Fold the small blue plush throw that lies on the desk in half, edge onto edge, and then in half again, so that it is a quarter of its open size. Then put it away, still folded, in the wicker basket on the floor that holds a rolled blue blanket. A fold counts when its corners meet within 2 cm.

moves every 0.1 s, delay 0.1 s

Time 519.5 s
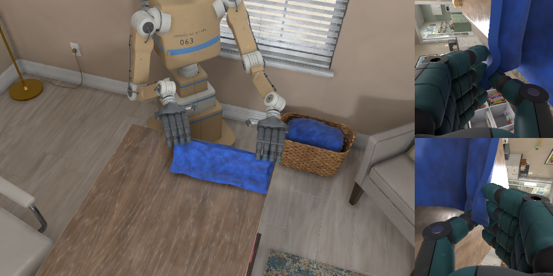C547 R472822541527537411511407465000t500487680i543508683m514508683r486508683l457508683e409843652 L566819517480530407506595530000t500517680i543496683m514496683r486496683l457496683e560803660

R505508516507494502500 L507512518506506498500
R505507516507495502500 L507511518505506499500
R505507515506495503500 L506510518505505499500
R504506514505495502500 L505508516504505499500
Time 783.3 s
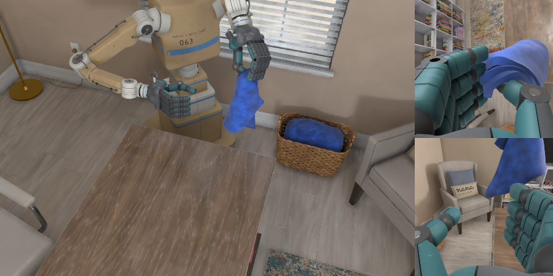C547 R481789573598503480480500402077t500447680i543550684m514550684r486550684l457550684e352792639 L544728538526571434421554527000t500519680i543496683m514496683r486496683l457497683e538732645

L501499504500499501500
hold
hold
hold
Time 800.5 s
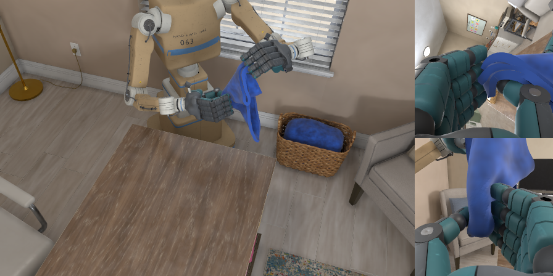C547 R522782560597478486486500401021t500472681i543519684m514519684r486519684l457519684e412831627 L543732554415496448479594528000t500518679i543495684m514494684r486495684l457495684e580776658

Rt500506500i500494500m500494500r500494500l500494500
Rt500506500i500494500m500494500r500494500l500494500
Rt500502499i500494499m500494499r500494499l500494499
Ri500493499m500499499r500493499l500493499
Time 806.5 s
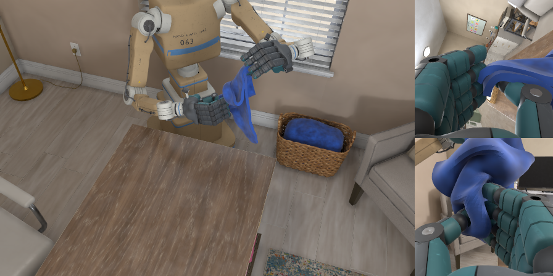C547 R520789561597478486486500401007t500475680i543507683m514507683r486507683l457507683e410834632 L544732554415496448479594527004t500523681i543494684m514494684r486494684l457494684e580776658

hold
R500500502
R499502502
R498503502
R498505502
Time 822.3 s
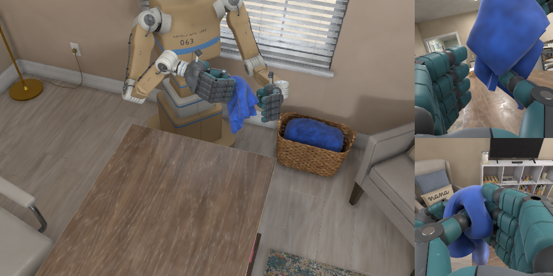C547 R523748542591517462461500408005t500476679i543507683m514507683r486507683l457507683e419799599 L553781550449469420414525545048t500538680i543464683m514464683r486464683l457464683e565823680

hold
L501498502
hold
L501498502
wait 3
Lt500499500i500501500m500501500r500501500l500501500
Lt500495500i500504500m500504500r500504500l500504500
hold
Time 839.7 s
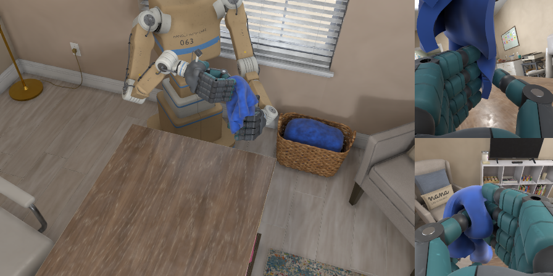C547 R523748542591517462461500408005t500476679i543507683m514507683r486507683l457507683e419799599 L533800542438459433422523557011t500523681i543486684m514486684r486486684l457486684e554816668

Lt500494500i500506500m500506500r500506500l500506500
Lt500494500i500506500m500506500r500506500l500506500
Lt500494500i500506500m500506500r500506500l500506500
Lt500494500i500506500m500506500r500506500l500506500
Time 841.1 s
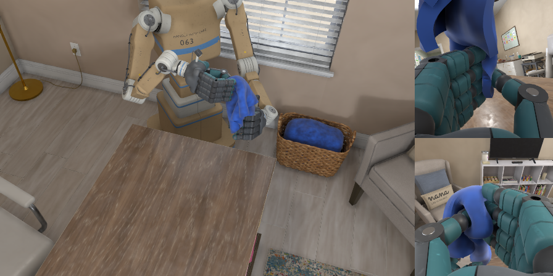C547 R523748542591517462461500408005t500476679i543507683m514507683r486507683l457507683e419799599 L533800542439459433422523557000t500518681i543493684m514493684r486493684l457493684e554816668

hold
hold
hold
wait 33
R490502506499498499500 L504488503498499495500
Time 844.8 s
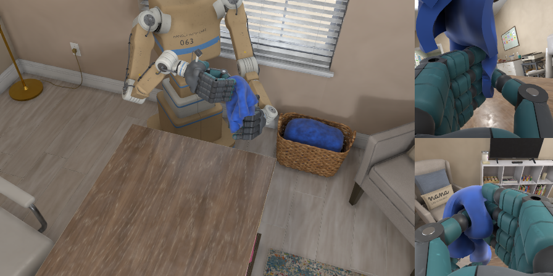C547 R523748542591517462461500408005t500476679i543507683m514507683r486507683l457507683e419799599 L533800542439459433422523557000t500518681i543493684m514493684r486493684l457493684e554817668

R479505511499497498500 L509478504496497489500
R469508514499496497500 L512470505495496484500
R465510515499494497500 L514467506494496482500
R465512515499494496500 L516464506493496481500
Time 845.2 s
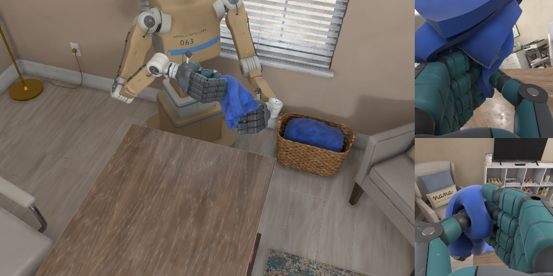C547 R511752547593513467467500406006t500476679i543507683m514507683r486507683l457507683e399799603 L537789543434468432426544551000t500518681i543493684m514493684r486493684l457493684e560816669

R467513516498494496500 L515463506492496482500
R471517517498493496500 L512461507491497482500
R476521516499493495500 L509459507491499483500
R482524515499494495500 L506457507491500484500
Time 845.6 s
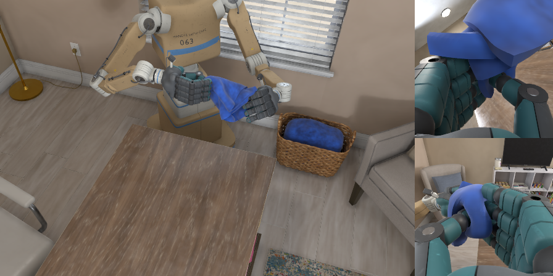C547 R498760554597506475475500403006t500476679i543507683m514507683r486507683l457507683e377797614 L543774545430478432440569540000t500518681i543493684m514493684r486493684l457493684e568809668

R486526515499494495500 L504457508491500485500
R487526515499494495500 L503456508492501485500
R487525515499494496500 L502458508492501486500
R489521513499494497500 L502464507493501488500
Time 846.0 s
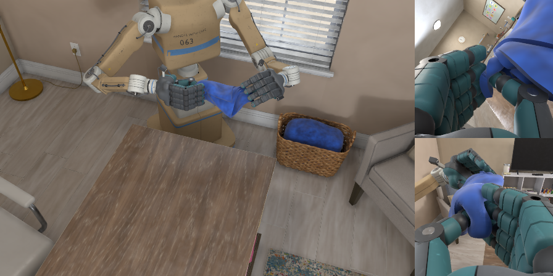C547 R492772560598498482482500402006t500475679i543507683m514507683r486507683l457507683e369801624 L544756548425486436458585531000t500518681i543493684m514493684r486493684l457493684e574798664

R492515510499495497500 L502474506495501491500
R496507506 L502485504497500496500
L502494502
hold
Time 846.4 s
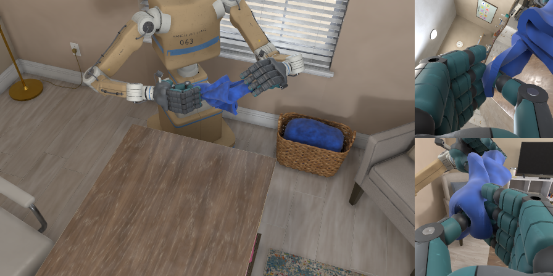C547 R490776562599495486486500401006t500475679i543507683m514507683r486507683l457507683e368804627 L544749549423490437466590527000t500518681i543493684m514493684r486493684l457494684e576794663

R499499502
hold
hold
hold
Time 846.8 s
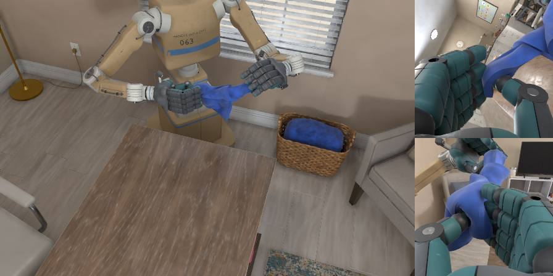C547 R490776562599495486486500401006t500475679i543507683m514507683r486507683l457507683e368804627 L544749549423490437466590527000t500518681i543493684m514493684r486493684l457494684e576794663

hold
hold
hold
hold
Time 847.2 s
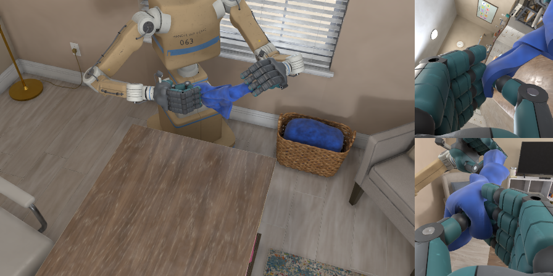C547 R490776562599495486486500401006t500475679i543507683m514507683r486507683l457507683e368804627 L544749549423490437466590527000t500518681i543493684m514493684r486493684l457494684e576794663

hold
hold
hold
hold
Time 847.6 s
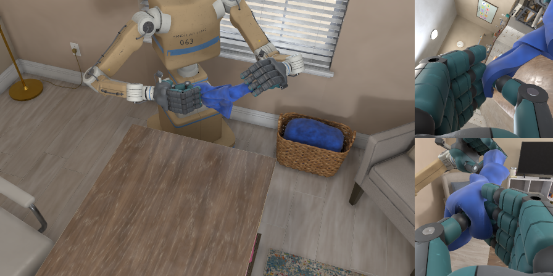C547 R490776562599495486486500401006t500475679i543507683m514507683r486507683l457507683e368804627 L544749549423490437466590527000t500518681i543493684m514493684r486493684l457494684e576794663

hold
hold
hold
hold
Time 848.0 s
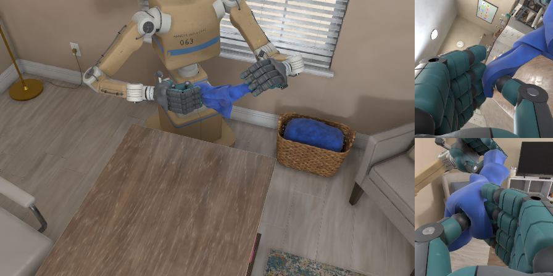C547 R490776562599495486486500401006t500475679i543507683m514507683r486507683l457507683e368804627 L544749549423490437466590527000t500518681i543493684m514493684r486493684l457494684e576794663

hold
hold
hold
hold
hold
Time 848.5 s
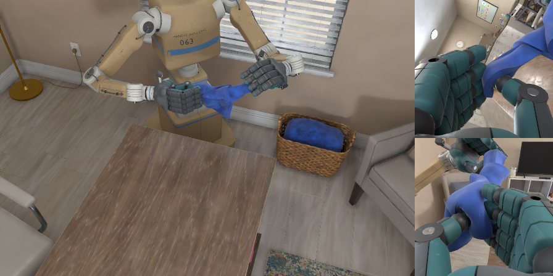C547 R490776562599495486486500401006t500475679i543507683m514507683r486507683l457507683e368804627 L544749549423490437466590527000t500518681i543493684m514493684r486493684l457494684e576794663

hold
hold
hold
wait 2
Rt500517494i500497498m500497498r500497498l500497498
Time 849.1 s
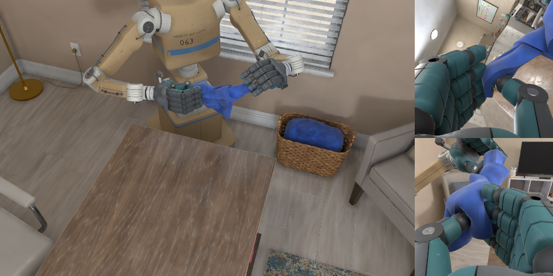C547 R490776562599495486486500401006t500475679i543507683m514507683r486507683l457507683e368804627 L544749549423490437466590527000t500518681i543493684m514493684r486493684l457494684e576794663

Rt500496499i500516501m500516501r500516501l500516501
Rt500474502i500534502m500534502r500534502l500534502
Rt500467501i500538501m500538501r500538501l500538501 L501498502500500500500
Rt500464500m500534499r500533499
Ri500519498r500520498l500519498
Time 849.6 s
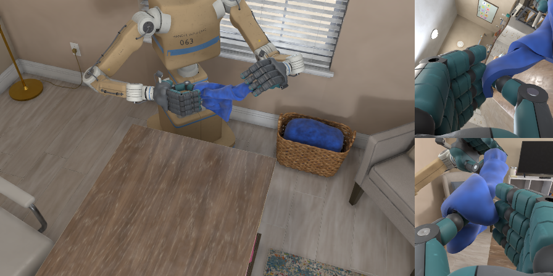C547 R490777562599496486486500401058t500456681i543540685m514540685r486540685l457540685e368803627 L544749549423490437466590527000t500518681i543493684m514493684r486493684l457494684e576793663

Rt500487499i500510499l500510499
Rt500497500i500505499l500505499
Rt500502500
Rr500501500 L500498502
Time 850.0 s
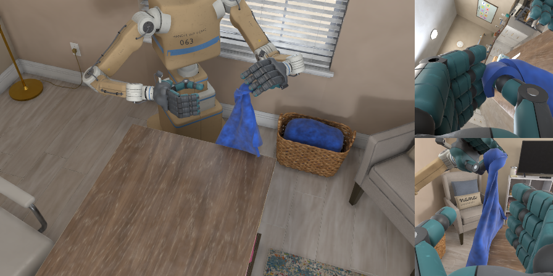C547 R490777562599496486486500401088t500440680i543554684m514554684r486554684l457554684e368803627 L544749549423490437466590527000t500518681i543493684m514493684r486493684l457494684e576794663

hold
hold
hold
hold
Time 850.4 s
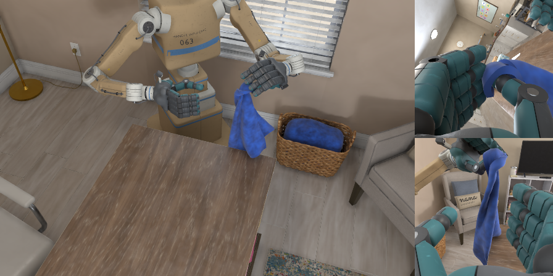C547 R490776563599496486486500401087t500442680i543554683m514554683r486554683l457554683e368803627 L544749549423490437466590527000t500518681i543493684m514493684r486493684l457494684e576793663

hold
hold
hold
hold
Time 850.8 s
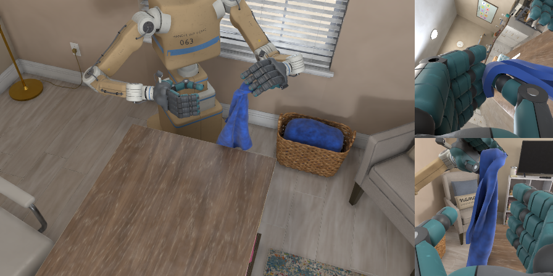C547 R490776563599496486486500401087t500442680i543554683m514554683r486554683l457554683e368803627 L544749549423490437466590527000t500518681i543493684m514493684r486493684l457494684e576793663

R498500505500499499500 L500492504500501500500
R496504509499498498500 L499483506499503499500
R493508513499498496500 L497473508498504498500
R492511516500497495500 L496468509498506498500
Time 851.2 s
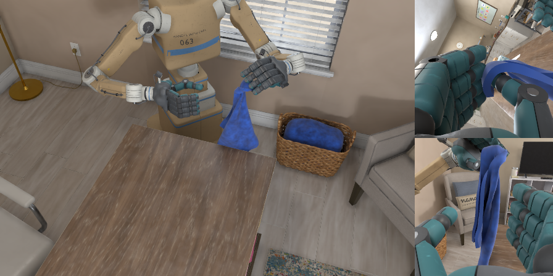C547 R489778565599494488488499401087t500442680i543554683m514554683r486554683l457554683e366805630 L544745550421490439467591527000t500518681i543493684m514493684r486493684l457494684e577789661

R491512517500496495500 L496466509498506498500
R491511517499495495500 L497466509497506498500
R492511516499496495500 L497467510497506498500
R493511516500496495500 L496466510498506498500
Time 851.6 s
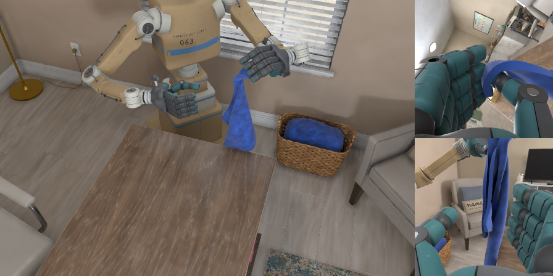C547 R485784571599486494493500400087t500442680i543554683m514554683r486554683l457554683e364809636 L542731553416490447473593526000t500518681i543494684m514493684r486493684l457494684e579777658

R493510516500495495500 L495466510499506499500
R493509514500495495500 L493467510499506500500
R493509513500496495500 L492468511499506500500
R494508513500496495500 L492468511499506500500
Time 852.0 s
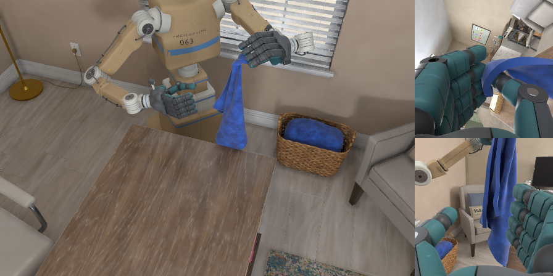C547 R483789577598478499499500400087t500442680i543554683m514554683r486554683l457554683e365815642 L539717557411491455477593527000t500518681i543494684m514494684r486494684l457494684e578764655

R494508513500496496500 L493467511500505501500
R494508512500496496500 L493468511500505501500
R495507511500496496500 L493471511499505501500
R496505510499497496500 L494476509499505501500
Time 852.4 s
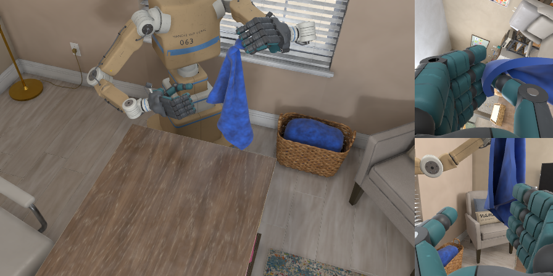C547 R480793582596471505505500400087t500442680i543554683m514554683r486554683l457554683e367820646 L536704561408490463478593529000t500518681i543494684m514494684r486494684l457494684e575751654

R498502507 L496485507500503500500
R499500503500499500500 L498493505
hold
hold
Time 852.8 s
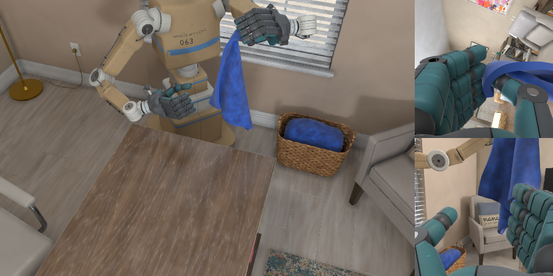C547 R479795584595469507507499400087t500442680i543554683m514554683r486554683l457554683e368821647 L535699562406490467479593529000t500518681i543494684m514494684r486494684l457494684e574746653

hold
hold
hold
L499499504
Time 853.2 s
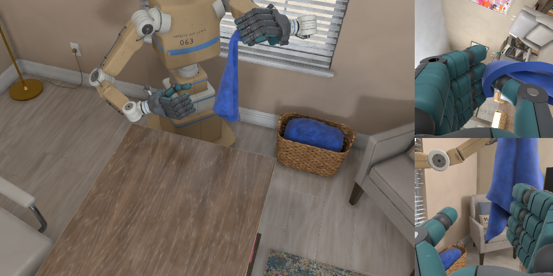C547 R479795584595469507507499400087t500442680i543554683m514554683r486554683l457554683e368821647 L535699562406490466479593529000t500518681i543494684m514494684r486494684l457494684e574747653

hold
hold
L500499504
hold
